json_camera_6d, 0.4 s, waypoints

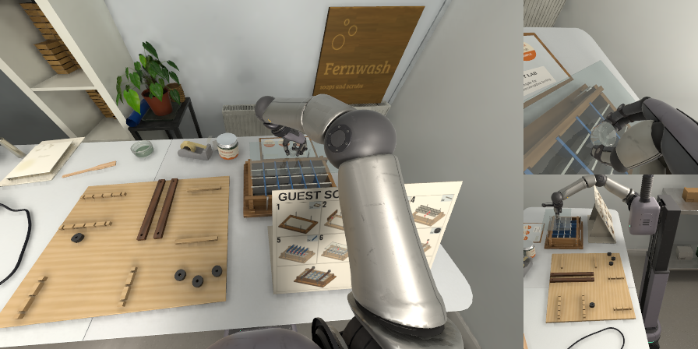R 112 -79 628, 0 66 75, 100 -5 4, 22, tips 12 23 104, 19 59 105, 5 56 105, -9 36 46. Base. Head -6 49. Camera 563, 0 -66 -75
{"arm": {"position": [0.112, -0.079, 0.628], "rotation": [-0.066, -0.751, 0.657, 0.998, -0.053, 0.040], "gripper": 0.022, "thumb": [0.012, 0.023, 0.104], "index": [0.019, 0.059, 0.105], "middle": [0.005, 0.056, 0.105], "ring": [-0.009, 0.036, 0.046]}, "base": [0.000, 0.000, 0.000], "head": [-0.098, 0.850]}

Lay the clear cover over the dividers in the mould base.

{"arm": {"position": [0.115, -0.042, 0.610], "rotation": [-0.066, -0.753, 0.655, 0.998, -0.053, 0.040], "gripper": 0.007, "thumb": [0.015, 0.049, 0.094], "index": [0.018, 0.043, 0.100], "middle": [0.005, 0.045, 0.101], "ring": [-0.009, 0.036, 0.046]}, "base": [0.000, 0.000, 0.000], "head": [-0.098, 0.849]}
